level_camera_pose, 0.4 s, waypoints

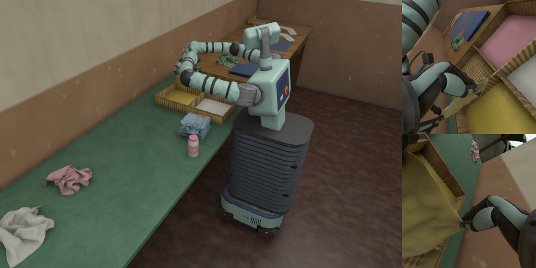R -143 857 1823, -29 94 16, -64 -6 -77, 0, tips 12 30 106, 18 40 105, 4 43 106. L -16 857 1756, -8 100 4, -40 1 -92, 0, tips 15 -35 104, 18 -40 105, 7 -43 106. Base. Camera 1016, 1 60 80, 100 -2 0
R464714706471594516436494423000t500500500i500500500m500500500 L496714689492600504460501408000t500500500i500500500m500500500 B500500500

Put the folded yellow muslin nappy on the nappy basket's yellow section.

R453737684470594516436493423000t505534483i497480488m500488493 L485737667493600504461501408000t502473485i497517490m497511494
